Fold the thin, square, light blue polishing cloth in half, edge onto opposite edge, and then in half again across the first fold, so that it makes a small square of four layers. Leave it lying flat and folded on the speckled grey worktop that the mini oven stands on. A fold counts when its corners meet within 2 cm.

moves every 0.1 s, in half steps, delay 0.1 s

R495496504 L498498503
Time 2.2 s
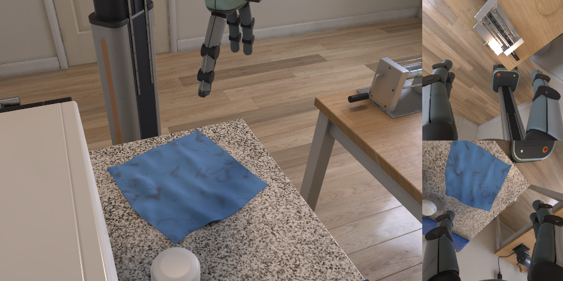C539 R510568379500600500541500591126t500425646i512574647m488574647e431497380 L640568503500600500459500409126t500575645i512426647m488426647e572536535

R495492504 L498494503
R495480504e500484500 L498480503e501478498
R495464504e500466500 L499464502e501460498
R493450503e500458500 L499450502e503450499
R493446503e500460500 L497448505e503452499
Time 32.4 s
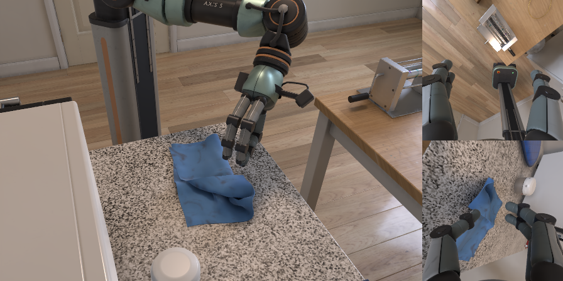C539 R518601363465570438465429440042t500470645i512530646m488530646e467554435 L640546503500600500459500409126t500575645i512426647m488426647e571514535

R523514491503540499500
R518516488503538499500
R512518486501536498500
R506518484501534498500
R500516486503530499500
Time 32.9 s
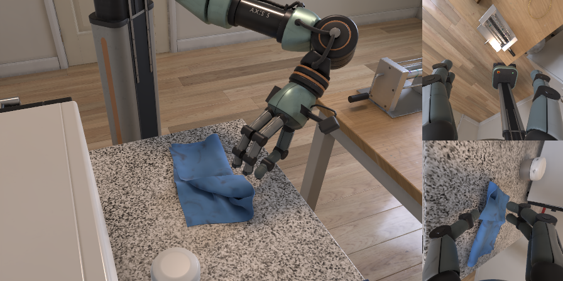C539 R523606360444571457443429457044t500469645i512531646m488531647e492543425 L640546503500600500459500409126t500575645i512426647m488426647e571514535

R491510489501524498500
R484504492501518498500
R488500497501510498500
hold
hold
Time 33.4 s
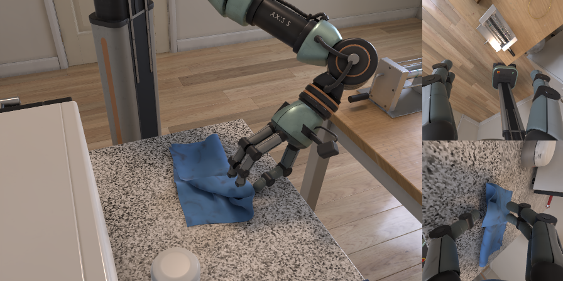C539 R522609357438572468437430467044t500469645i512531646m488531647e497536419 L640546503500600500459500409126t500575645i512426647m488426647e571514535

hold
R489498495
R482498488
R477498484
R476498489
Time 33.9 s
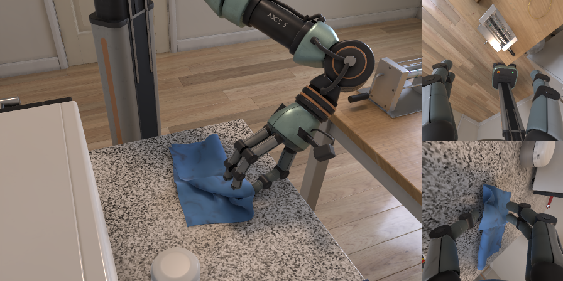C539 R520609355438572468436430467044t500469645i512531646m488531647e496537419 L640546503500600500459500409126t500575645i512426647m488426647e571514535

R480494494
R485490497
R489484498
R493480500
R493476500
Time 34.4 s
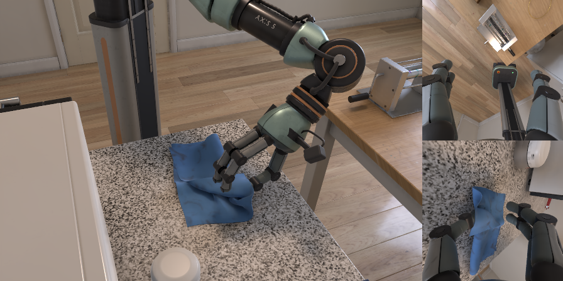C539 R516607353438572468436430467044t500469645i512531646m488531647e491539418 L640546503500600500459500409126t500575645i512426647m488426647e571514535

R490478501
R493486500
hold
hold
hold
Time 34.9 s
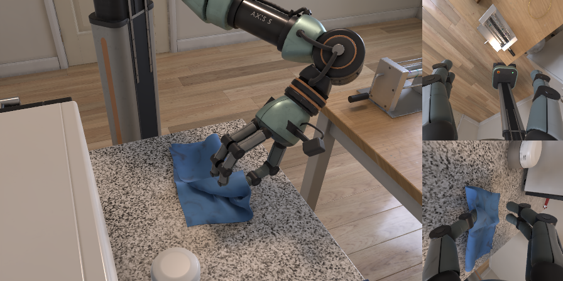C539 R515604353438572468436430467044t500469645i512531646m488531647e489540418 L640546503500600500459500409126t500575645i512426647m488426647e571514535

hold
R501498503t500502501i500498501m500497500
R502500504t500504501i500496501m500494500
R504502505t500504500i500495500
R503502507t500505500i500494500m500494500
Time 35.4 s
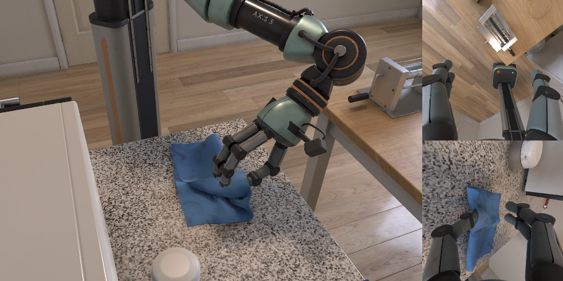C539 R516605353438572468436430467038t500472646i512528647m488526647e490540418 L640546503500600500459500409126t500575645i512426647m488426647e571514535

R501500506t500506500i500494500m500494500
R502500504i500495500m500494500
R502502504t500505500i500494500m500494500
R502502504t500506500i500494500m500494500
R502500504i500495500m500494500
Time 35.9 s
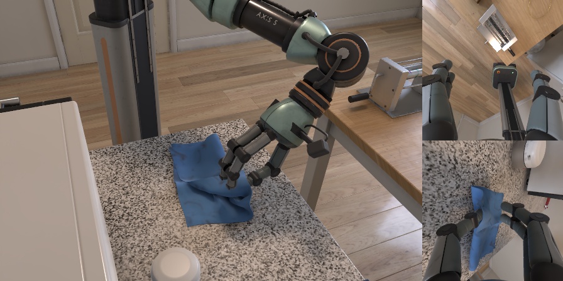C539 R517606354438572468436430467022t500480646i512520647m488518647e491539418 L640546503500600500459500409126t500575645i512426647m488426647e571514535

R504500505t500505500i500494500m500494500
R503502507t500505500i500494500m500494500
R501502506t500505500i500494500m500494500
R502500504t500505500i500494500m500494500
R502500504t500505500i500494500m500494500
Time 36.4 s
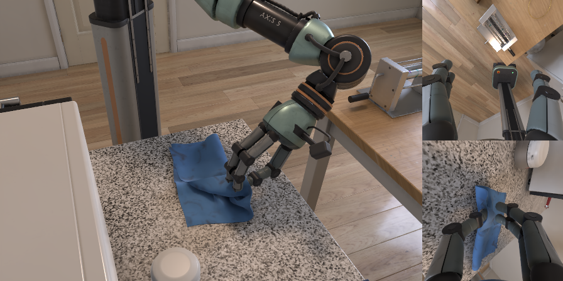C539 R518607354438572468436430467008t500487646i512512647m488511647e493538418 L640546503500600500459500409126t500575645i512426647m488426647e571514535

R503502507t500505500i500494500m500494500
Rt500505500i500494500m500494500
R501498503t500505500i500494500m500494500
Rt500506499i500494499m500495499
Rt500507499
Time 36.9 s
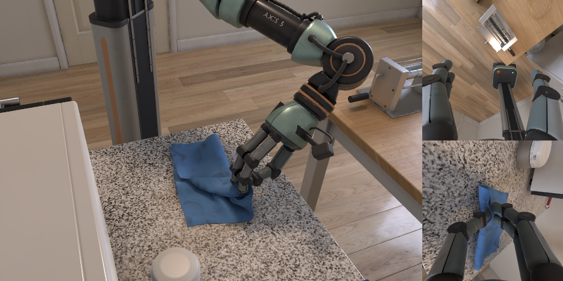C539 R519608355438572468436430467000t500493647i512505648m488504648e495537418 L640546503500600500459500409126t500575645i512426647m488426647e571514535

Rt500505498m500495498
Rt500509496i500492496m500491496
Rt500513493i500488494m500488494
Rm500488494
Ri500488495
Rt500513494
R496496502
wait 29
R496496502501498498500
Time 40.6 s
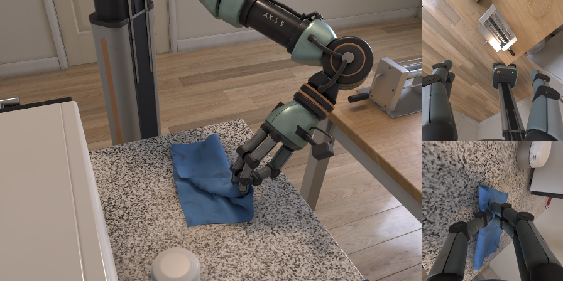C539 R519607355438572468436430467000t500493646i512504648m488503648e494538418 L640546503500600500459500409126t500575645i512426647m488426647e571514535

R493494500503490495500
R489490498507480490500
R488488497509472487500
R486486496510470485500
R486490493510470485500
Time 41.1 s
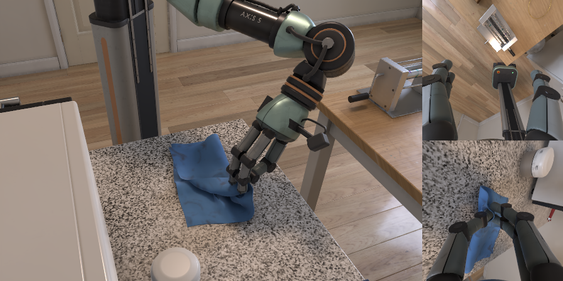C539 R518606354450578463438438453000t500493646i512504648m488503648e483544420 L640546503500600500459500409126t500575645i512426647m488426647e571514535

R487494491512468486500
R488496492512468489500
R488496492514470490500
R487496491515470488500
R487496491515468488500
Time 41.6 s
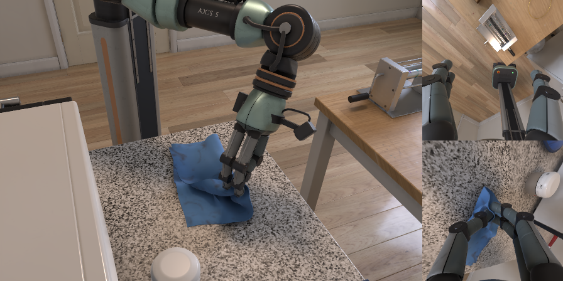C539 R515605351471587461448452429000t500493646i512504648m488503648e466547417 L640546503500600500459500409126t500575645i512426647m488426647e571514535

R486498493516468491500
R487498491516468491500
R487498491517470492500
R487498491516470494500
R489500491516470494500
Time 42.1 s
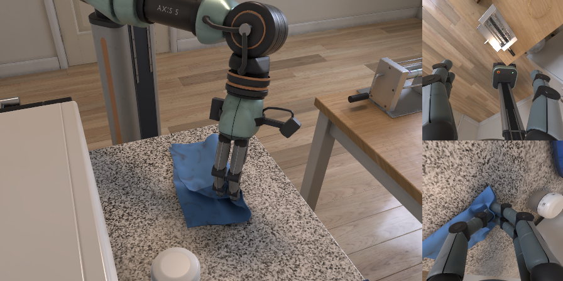C539 R512605349489594469469467411000t500493646i512504648m488503648e452542410 L640546503500600500459500409126t500575645i512426647m488426647e571514535

R489500491518470495500
R488502492519468496500
R488504492518468498500
R488504492516470498500
R492502494514474500500
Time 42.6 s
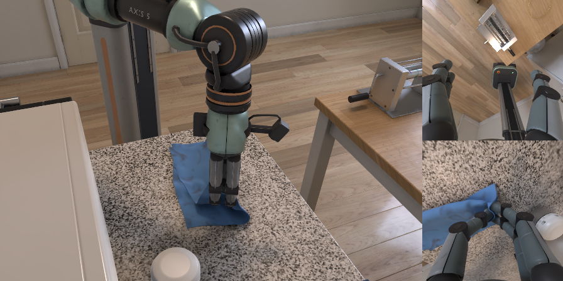C539 R510607346499599483496483401000t500494646i512504648m488503648e447537403 L640546503500600500459500409126t500575645i512426647m488426647e571514535

R493504496514476500500
R493502496512480501500
hold
hold
R498498503500500500500
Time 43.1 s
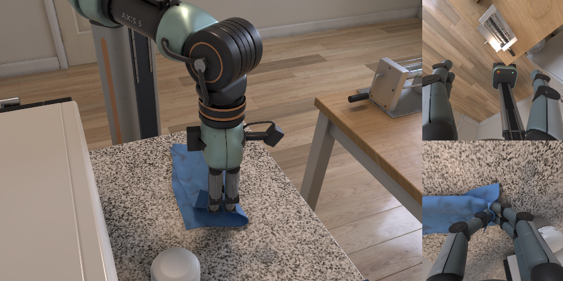C539 R509608345501600493513493401000t500494646i512504648m488503648e449534401 L640546503500600500459500409126t500575645i512426647m488426647e571514535

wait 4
R499498504
hold
hold
hold
R495500497509496501500
R492504490518494502500
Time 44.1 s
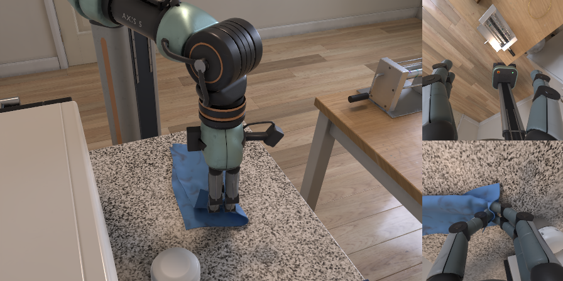C539 R508608345501600494513494401000t500494646i512504648m488503648e449534401 L640546503500600500459500409126t500575645i512426647m488426647e571514535

R492508487524494504500
R492512487526494505500
R494514491524494504500
R496512495519494503500
R497504501511496502500
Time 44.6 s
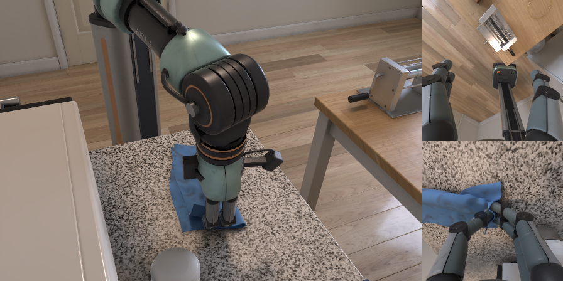C539 R507612341497599516519516403000t500494646i512504648m488503648e464530396 L640546503500600500459500409126t500575645i512426647m488426647e571514535

hold
R495496504
hold
hold
hold
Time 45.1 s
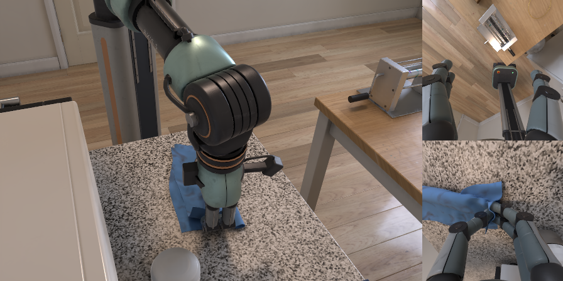C539 R506613341496598519520519404000t500494646i512504648m488503648e470528395 L640546503500600500459500409126t500575645i512426647m488426647e571514535

hold
R499496504
hold
hold
hold
R499496502t500509495i500492496m500492496
